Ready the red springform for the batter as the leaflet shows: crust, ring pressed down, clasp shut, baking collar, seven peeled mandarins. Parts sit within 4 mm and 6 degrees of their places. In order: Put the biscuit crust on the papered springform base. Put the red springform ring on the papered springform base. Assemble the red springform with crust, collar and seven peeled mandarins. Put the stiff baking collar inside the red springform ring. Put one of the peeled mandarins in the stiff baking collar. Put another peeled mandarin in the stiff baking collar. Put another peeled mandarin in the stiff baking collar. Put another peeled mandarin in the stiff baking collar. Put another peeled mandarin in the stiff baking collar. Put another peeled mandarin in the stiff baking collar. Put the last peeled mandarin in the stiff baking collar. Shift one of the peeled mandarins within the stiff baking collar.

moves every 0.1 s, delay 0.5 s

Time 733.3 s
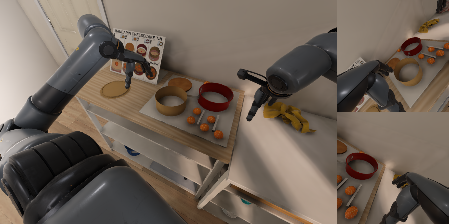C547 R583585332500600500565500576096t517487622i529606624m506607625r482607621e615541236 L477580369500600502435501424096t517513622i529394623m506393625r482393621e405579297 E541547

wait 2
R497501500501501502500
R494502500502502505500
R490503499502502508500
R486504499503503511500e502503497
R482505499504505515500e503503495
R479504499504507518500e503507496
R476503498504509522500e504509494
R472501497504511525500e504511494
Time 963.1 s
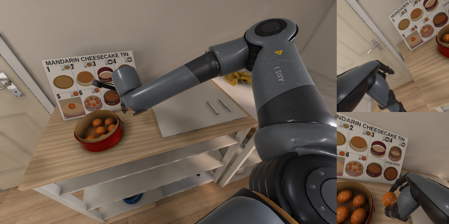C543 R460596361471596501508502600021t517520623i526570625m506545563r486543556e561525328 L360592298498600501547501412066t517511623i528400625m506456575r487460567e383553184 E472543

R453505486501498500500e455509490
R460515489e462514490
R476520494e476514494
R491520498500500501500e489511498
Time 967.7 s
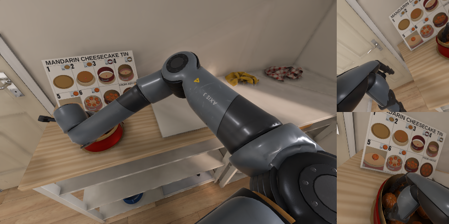C543 R415617347470596500504501600027t516516623i526575625m506545564r486543557e515540324 L360592298498600501547501412066t517511623i528400625m506456575r487460567e383553184 E472543

R499491501
R500495501m500500501r500500501
R500498500
hold
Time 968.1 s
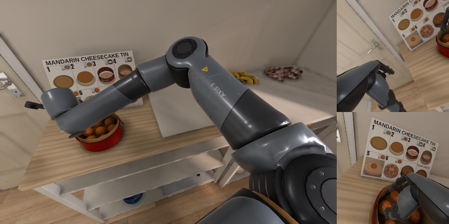C543 R415604347470596500504502600026t516517624i526575625m506543571r487540563e517532324 L360592298498600501547502412066t517511623i528400625m506456575r487460567e383553184 E472543

hold
hold
R502499508500500496500t500501500i500499500
R505498517501501492500
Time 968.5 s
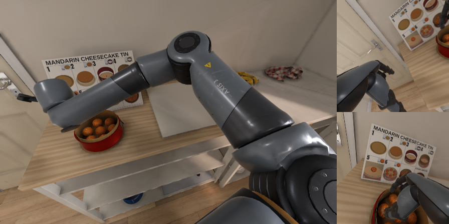C543 R415597347471596500504502600026t517517624i526575625m506543575r487541566e518530324 L360592298498600501547501412066t517511623i528400625m506456575r487460567e383553184 E472543

R507498523501502488500
R509499524502502486500
R512499518502502484500
R515499510502503483500
R517498502502503483500
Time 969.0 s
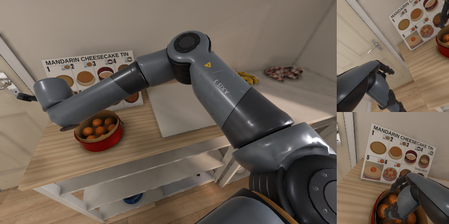C543 R415597348473596500504501600026t517517624i526575625m506544575r487540567e517530323 L360592298498600501547502412066t517511623i528400625m506456575r487460567e383553184 E472543

R518498497502502483500e488494490
R518498494501502483500
R518498492501502483500
R519501491501502483500
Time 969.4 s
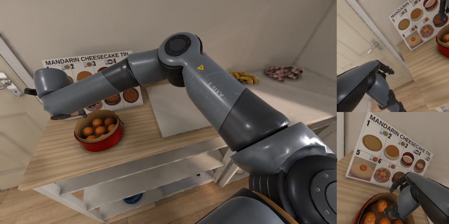C543 R419597357490599502506499600025t517517624i526575625m506544575r487540567e512530321 L360592298498600501547501412066t517511623i528400625m506456575r487460567e383553184 E472543

R519502491501503483500
R517504492501503484500
R515506492501502486500
R510508494500501489500
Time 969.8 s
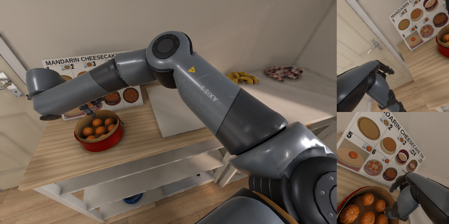C543 R428596358516599504509495599025t517517624i526575625m506544575r487540567e507529317 L360592298498600501547502412066t517511623i528400625m506456575r487460567e383553184 E472543

R506509497500501493500
R503508498
R501505499500500499500
hold
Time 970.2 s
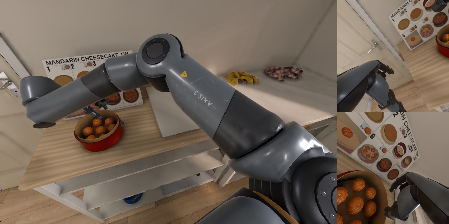C543 R438597354543590504511490599025t517517624i526575625m506544575r487540567e502530314 L360592298498600501547501412066t517511623i528400625m506456575r487460567e383553184 E472543

R500500500
hold
hold
R500510500
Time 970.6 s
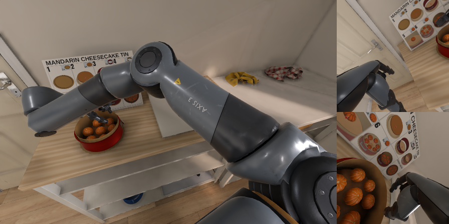C543 R441600352553585504512489599025t517517624i526575625m506544575r487540567e500533312 L360592298498600501547501412066t517511623i528400625m506456575r487460567e383553184 E472543

R500520499
R499526500e494514498
R499527501e495513497
R500523500
R501518500
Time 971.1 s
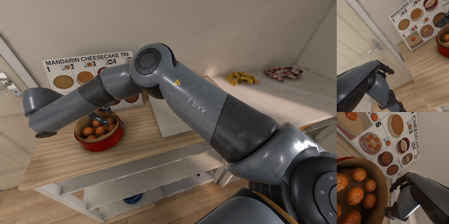C543 R441600352553585504511489599025t517517624i526575625m506544575r487540567e500533312 L360592298498600501547501412066t517511623i528400625m506456575r487460567e383553184 E472543

R500513499
R500510500
R500506500
hold
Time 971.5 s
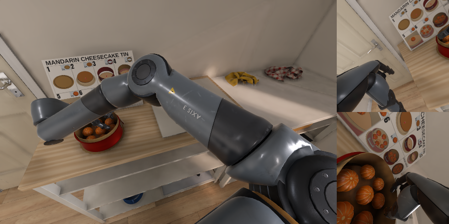C543 R441611352553585503511489599025t517517624i526575625m506544575r487540567e498539311 L360592298498600501547501412066t517511623i528400625m506456575r487460567e383553184 E472543

hold
Rt500503500i500497500
Rt500506500i500495500
Ri500495500
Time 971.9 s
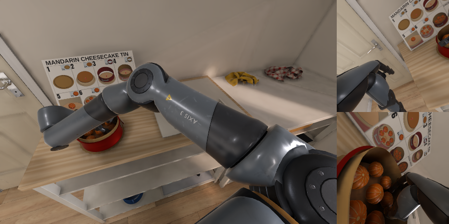C543 R441617352553585503511489599025t517517624i526575625m506544575r487540567e497543311 L360592298498600501547502412066t517511623i528400625m506456575r487460567e383553184 E472543

hold
Rt501509498i499491498m500500497r500500498
Rt502515496i499485496r500500497
Rt502516496i499484496m500500497
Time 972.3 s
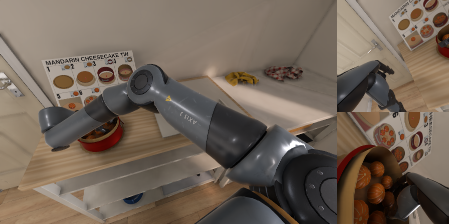C543 R441618351553585504511489599025t517518624i526574625m506544575r487540567e497543311 L360592298498600501547501412066t517511623i528400625m506456575r487460567e383553184 E472543

R500498500t502517496i498483495m500500497r500500497
R501496499m500500497r500500497
R503497496t503516497i499484496m500500497
R504500493m500500497r500500497
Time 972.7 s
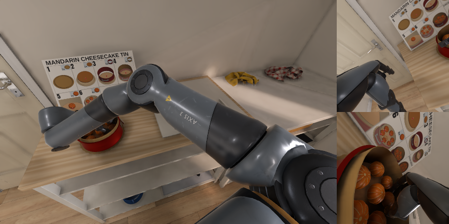C543 R441617351553585504511489599022t516520624i526573625m506544575r487540567e497543311 L360592298498600501547501412066t517511623i528400625m506456575r487460567e383553184 E472543

R503502495
R501503498m500500497r500500497
hold
R500502501t505516497m500500497r500501498
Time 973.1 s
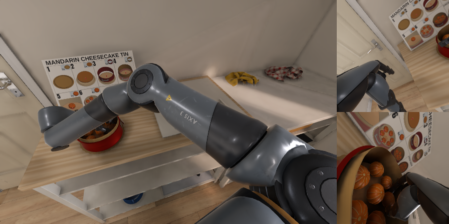C543 R441617351553585504511489599019t515522623i526571625m506544570r487541562e497543311 L360592298498600501547501412066t517511623i528400625m506456575r487460567e383553184 E472543

hold
hold
Rm500501499r500501499
hold
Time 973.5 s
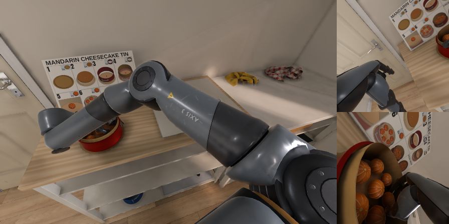C543 R442617349553585504511489599019t515522623i526571625m506544567r487541559e498542312 L360592298498600501547501412066t517511623i528400625m506456575r487460567e383553184 E472543

Rt503513497i499488497
Rt501504499i500496499
Rt500499500i500501500m500499501r500499501
Rt500499500i500501500
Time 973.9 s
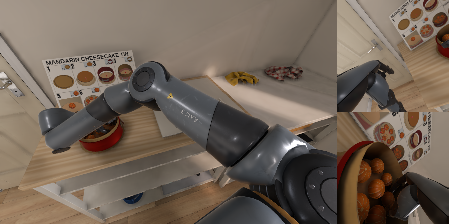C543 R442618350553585504511489599019t516521624i526570625m506544564r487542557e497542312 L360592298498600501547502412066t517511623i528400625m506456575r487460567e383553184 E472543

Rt500499500i500502500
Rt500498500i500502500
R501499500i500502500
R501490500t501499500
R501480499
R501471499m500500504r500499504e505481501
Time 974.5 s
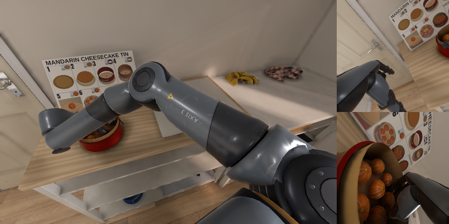C543 R442618350553585504511489599022t515519624i526572625m506544564r487541557e498542312 L360592298498600501547501412066t517511623i528400625m506456575r487460567e383553184 E472543

R501466501m500500506r500499505e505477499
R501465500m500499507r500499506
R502467499t501501500m500500506r500500505e505477497
R501475499m500500504r500500504e502479494
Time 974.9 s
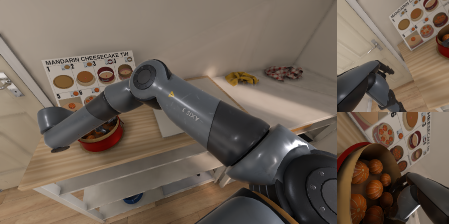C543 R442616350553585504511489599025t515518624i526574625m506544564r487541558e498541312 L360592298498600501547501412066t517511623i528400625m506456575r487460567e383553184 E472543

R500484500m500501503e499487494
R499492500
R499496501
hold
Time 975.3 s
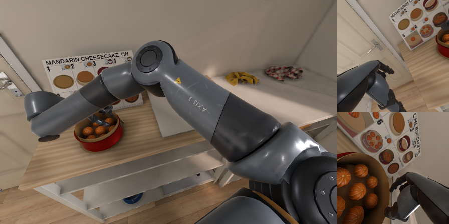C543 R443601349553585504511489599025t516518623i526574625m506543571r487540563e500532313 L360592298498600501547501412066t517511623i528400625m506456575r487460567e383553184 E472543

hold
R501500500
hold
R501499501t500497500i500503500
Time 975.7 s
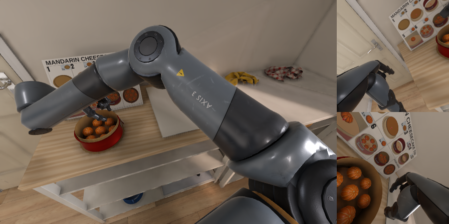C543 R443594349553585504511489599024t517518624i526574625m506544575r487540566e501526311 L360592298498600501547501412066t517511623i528400625m506456575r487460567e383553184 E472543

R506494503499500503500t500491500i501509500
R513487507499500507500t500486500i501514500
R522479513499501510500t500483500i502516500
R528474517498501512500t500482500i502517500
R532472519498500514500t500483499i502515500e553473515
R534473518498500515500i501510499e557476511
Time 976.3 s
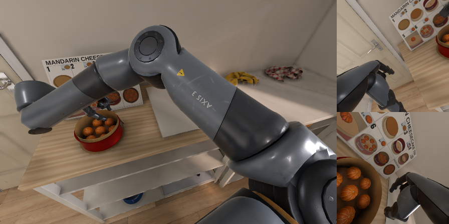C543 R443594350553585504511489599025t517518624i526575625m506544575r487540566e501526311 L360592298498600501547501412066t517511623i528400625m506456575r487460567e383553184 E472543

R531476516497501513500
R525481514497501511500
R517491510499500508500
R510501506499500505500
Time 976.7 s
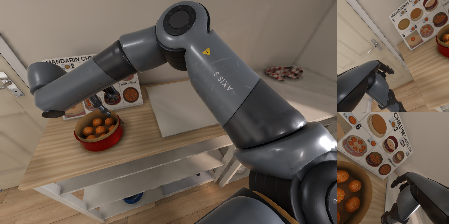C543 R451586355541591502513492599053t517499624i528594625m506544575r487540566e516517317 L360592298498600501547501412066t517511623i528400625m506456575r487460567e383553184 E472543

R504504503 L499500499
hold
hold
L501500500
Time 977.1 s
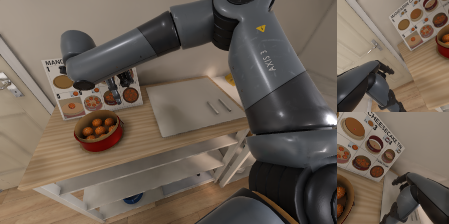C543 R463576362521598498515498599068t517489622i529603624m506544575r487540566e538510321 L360592298498600501547502412066t517511623i528400625m506456575r487460567e383553184 E472543

R501500500
hold
hold
hold
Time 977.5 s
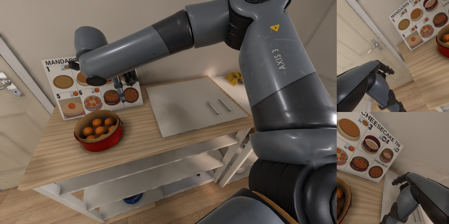C543 R466577363516599498514500599068t517489622i529603624m506544575r487540566e543510322 L360592298498600501547501412066t517511623i528400625m506456575r487460567e383552184 E472543

hold
hold
hold
hold
